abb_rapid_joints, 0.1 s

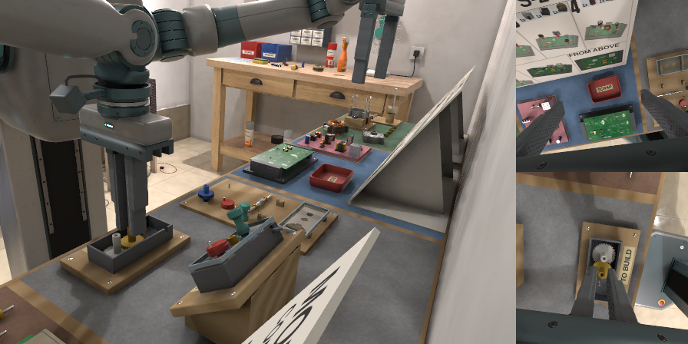R joints 106 38 -104 136 -85 78 3, 419 -147 57, 0 0 -100, -100 -6 0, 17. L joints 111 52 -85 97 -74 110 -132, 575 344 261, 0 0 -100, 0 -100 0, 128. Torso joints 580. Camera 820 -436 342, -50 78 -38, 82 57 8
T_ROB_R: MoveAbsJ [105.7,38.1,-104.4,136.1,-85.0,78.2,2.6], vmax, fine, tool0;
T_ROB_R: g_MoveTo 16.7;
T_ROB_L: MoveAbsJ [110.7,52.2,-84.6,97.2,-74.0,109.6,-131.6], vmax, fine, tool0;
T_ROB_L: g_MoveTo 128.0;
Set_torso [580.2];

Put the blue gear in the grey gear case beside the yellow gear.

T_ROB_R: MoveAbsJ [107.2,34.0,-102.1,135.1,-81.8,78.6,5.4], vmax, fine, tool0;
T_ROB_L: MoveAbsJ [110.7,52.3,-84.6,97.2,-74.0,109.6,-131.7], vmax, fine, tool0;
